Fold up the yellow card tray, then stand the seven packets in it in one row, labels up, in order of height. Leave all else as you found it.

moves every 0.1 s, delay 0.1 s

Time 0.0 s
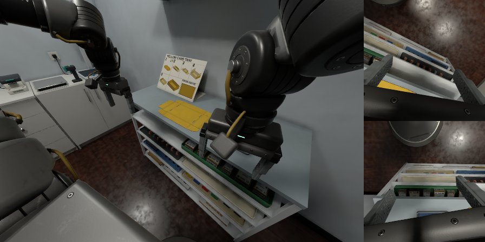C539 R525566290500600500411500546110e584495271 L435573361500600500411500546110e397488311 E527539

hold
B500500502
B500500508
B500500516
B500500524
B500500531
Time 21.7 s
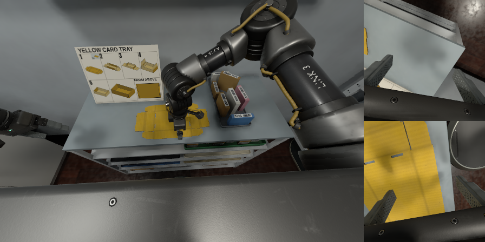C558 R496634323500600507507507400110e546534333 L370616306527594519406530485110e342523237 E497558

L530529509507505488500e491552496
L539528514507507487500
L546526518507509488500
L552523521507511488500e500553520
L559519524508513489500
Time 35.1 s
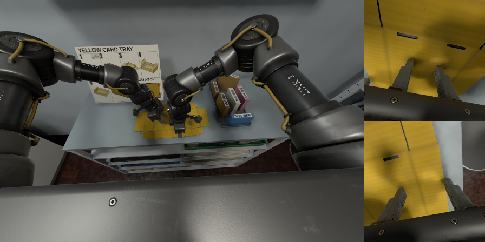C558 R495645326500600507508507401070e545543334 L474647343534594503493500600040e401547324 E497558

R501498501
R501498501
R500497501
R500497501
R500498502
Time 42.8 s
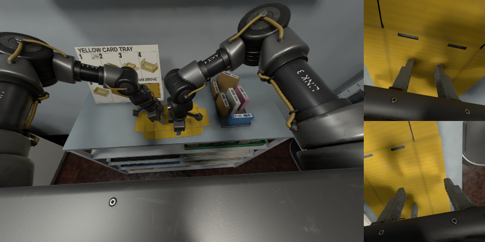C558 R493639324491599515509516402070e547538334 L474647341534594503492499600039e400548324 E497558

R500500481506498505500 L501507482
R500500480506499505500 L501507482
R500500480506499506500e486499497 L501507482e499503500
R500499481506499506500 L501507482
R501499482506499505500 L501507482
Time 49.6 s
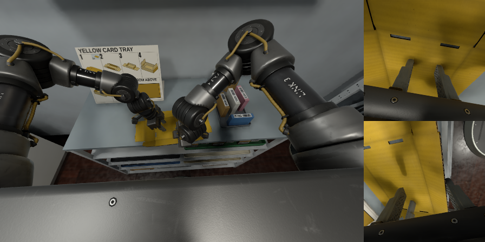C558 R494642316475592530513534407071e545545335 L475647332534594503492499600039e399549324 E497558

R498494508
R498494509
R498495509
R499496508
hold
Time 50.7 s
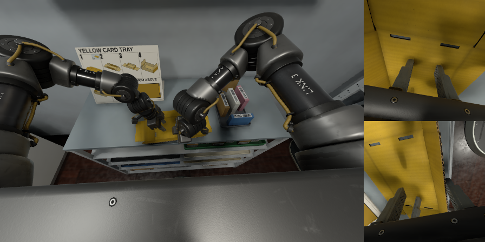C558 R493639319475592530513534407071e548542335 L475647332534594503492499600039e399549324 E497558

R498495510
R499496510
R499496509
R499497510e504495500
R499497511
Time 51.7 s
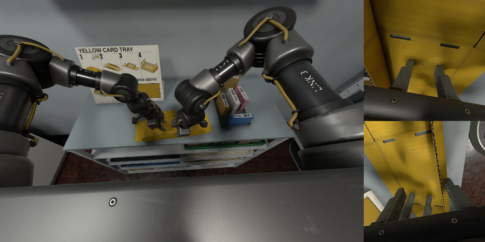C558 R492637326475592530512533407071e552540336 L475647332534594503492499600039e399549324 E497558

R499502509
hold
hold
R500501505
hold
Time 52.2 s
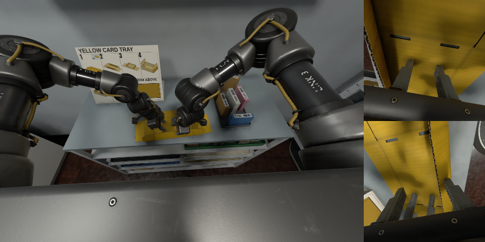C558 R492637327475592530512533407071e553541336 L475647332534594503492499600039e399549324 E497558

R500501504
hold
R500500502
R501499499
R501499496
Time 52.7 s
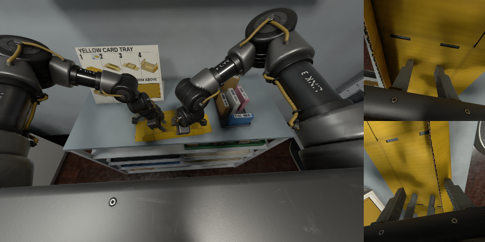C558 R492637327475592530512533407070e553540336 L475647332534594503492499600039e399549324 E497558

R501499495
R501500495
R501500495
R501501494
R501502494
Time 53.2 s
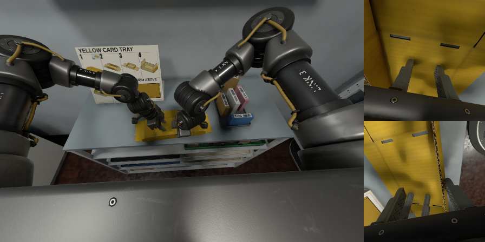C558 R493637323475592530512534407070e550540335 L475647332534594503492499600039e399549324 E497558

R501502495
hold
hold
hold
R500502499
R501503496
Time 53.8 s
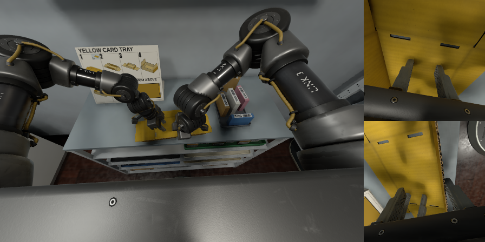C558 R493637321475592531512534407070e549540335 L475647332534594503492499600039e399549324 E497558

R501504495
R501503495
R501503495
R501503496
R501502498
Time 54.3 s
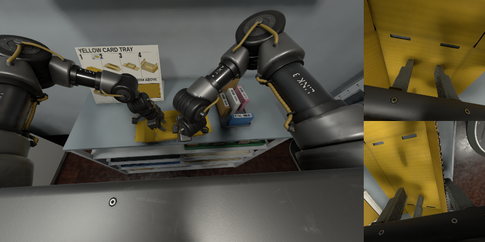C558 R493639319475592531512534407070e547542335 L475647332534594503492499600039e399549324 E497558

hold
hold
R500502499
R500503497
R501504496
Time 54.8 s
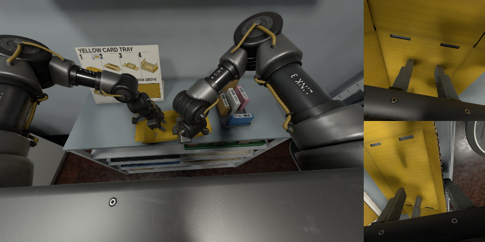C558 R493639318475592531512534407070e546542335 L475647332534594503492499600039e399549324 E497558

R501504496
R501504496e496501499
R500504497
R500504497
R501504497
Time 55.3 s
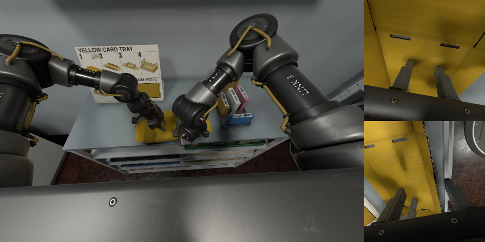C558 R494641315475592531512534407070e544543334 L475647332534594503492499600039e399548324 E497558

R501504497
R501504498
R500504498
R500504498
hold
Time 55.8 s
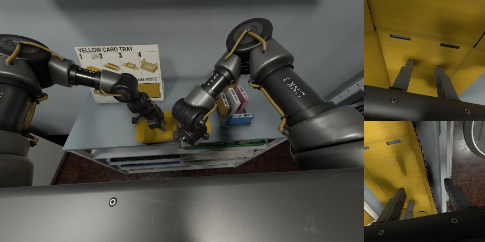C558 R494643314475592531512534407070e542545334 L475647332534594503492499600039e399548324 E497558

hold
hold
R499498502 L500509497499500500486
R498496504
R498495506
R498496506 L500510498
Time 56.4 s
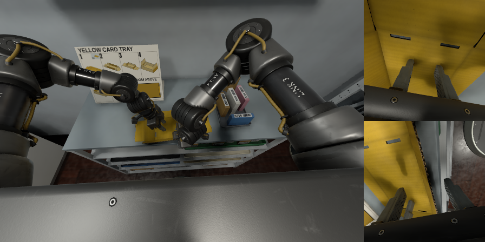C558 R493642314475592531512534407070e543545334 L475647332535594503492500600031e399548324 E497558

R498496507
R499495507
R499495507
R499495507
R499496508
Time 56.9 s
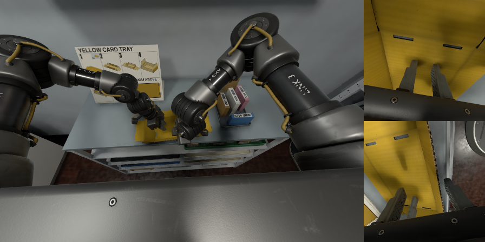C558 R493639318475592531512534407070e545542335 L475647332535594503492500600026e399548324 E497558

R499496508
R499497508
R499497509
R499496511
R499496512
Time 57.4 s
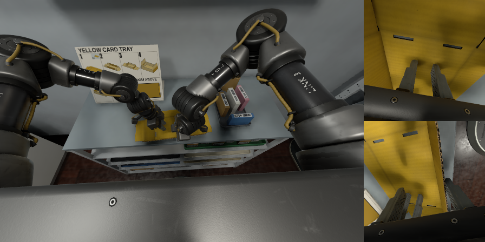C558 R492637321475592531512534407070e548541335 L475647332535594503492500600026e399548324 E497558

R499498512
R499499512
R499500512
R499502512e504499500
R499503511 Le505503502
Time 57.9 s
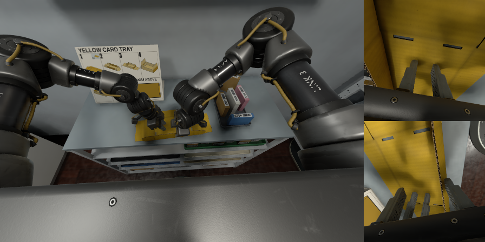C558 R491636326475592530512534407070e552540336 L475647332535594503492500600026e399549324 E497558

R499504510
R499505510
R500505510
R500506510
R500507510
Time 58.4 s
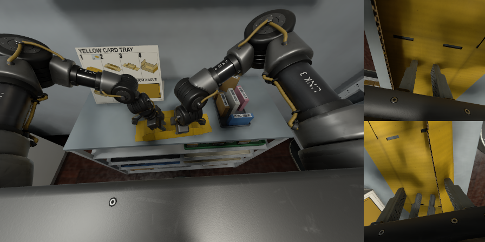C558 R491638329475592530512534407070e553542336 L475647332535594503492500600026e399548324 E497558

R500507508
R500507507
R500507507
R500507507
hold
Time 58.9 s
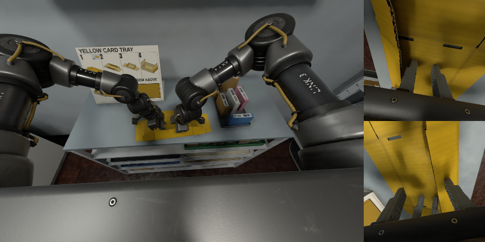C558 R491639331475592529512533406070e554543337 L475647332535594503492499600026e399548325 E497558

hold
R500506506
hold
hold
hold
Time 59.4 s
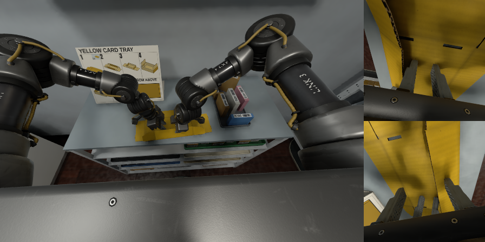C558 R491640332475592529512533406070e554543337 L475647332535594503492500600026e399548324 E497558

hold
hold
hold
hold
hold
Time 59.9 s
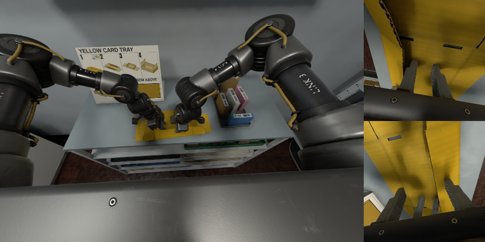C558 R491640332475592529512533406070e554543337 L475647332535594503492500600026e399548324 E497558

hold
R500502502
R501499500
R501496497
R501495495
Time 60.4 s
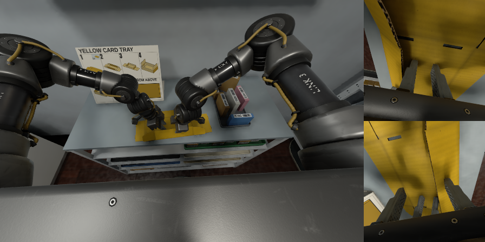C558 R491639331475592530512533406070e554543336 L475647332535594503492500600026e399548324 E497558

R501495493
R502496492
R502498491
R501500490
R501501490
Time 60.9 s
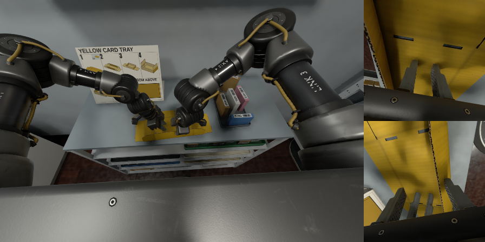C558 R492637326475592531512534407070e551540336 L475647332535594503492500600026e399548324 E497558

R501502490
R501502494
hold
hold
hold
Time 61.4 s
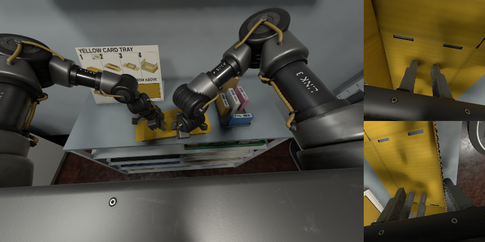C558 R492637322475592531512534407070e549541335 L475647332535594503492500600026e399548324 E497558

hold
hold
R499502502
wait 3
R500499507 L500509500500500501487
R499498512
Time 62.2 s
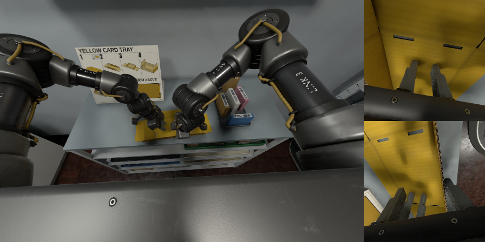C558 R492637322475592531512534407070e549541335 L475647332535594503492500600026e399548324 E497558

R499499515
R498502516 L500510501
R498504515
R499506514e505504501
R499508512
